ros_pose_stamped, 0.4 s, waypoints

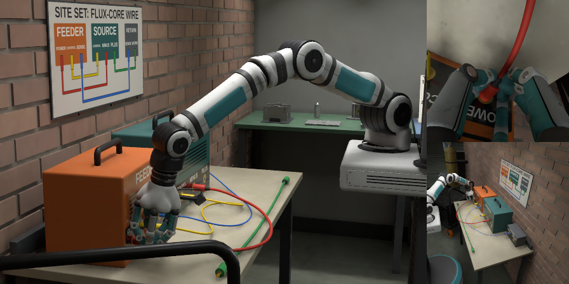R 575 516 853, 22 1 -98, 38 92 9, 10, tips 0 -15 146, 14 2 144, 6 6 142, -1 15 144, -12 -14 144. Base. Camera 59 1760 1359, 27 -94 -20, -96 -28 1
pose: {position: {x: 0.5749, y: 0.5157, z: 0.8533}, orientation: {x: 0.199, y: 0.974, z: 0.026, w: 0.106}}
gripper: {position: 0.0095}
thumb: {thumb_x: 0.0000, thumb_y: -0.0145, thumb_z: 0.1457}
index: {index_x: 0.0142, index_y: 0.0015, index_z: 0.1441}
middle: {middle_x: 0.0057, middle_y: 0.0065, middle_z: 0.1422}
ring: {ring_x: -0.0011, ring_y: 0.0151, ring_z: 0.1441}
little: {little_x: -0.0121, little_y: -0.0142, little_z: 0.1443}
base: {forward: 0.0000, left: 0.0000, turn_left: 0.000}

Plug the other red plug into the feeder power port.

pose: {position: {x: 0.5727, y: 0.5156, z: 0.8582}, orientation: {x: 0.199, y: 0.973, z: 0.030, w: 0.114}}
gripper: {position: 0.0567}
thumb: {thumb_x: 0.0000, thumb_y: -0.0374, thumb_z: 0.1465}
index: {index_x: 0.0383, index_y: -0.0095, index_z: 0.1468}
middle: {middle_x: 0.0220, middle_y: 0.0307, middle_z: 0.1469}
ring: {ring_x: -0.0190, ring_y: 0.0337, ring_z: 0.1468}
little: {little_x: -0.0360, little_y: -0.0168, little_z: 0.1462}
base: {forward: 0.0003, left: 0.0001, turn_left: -0.001}
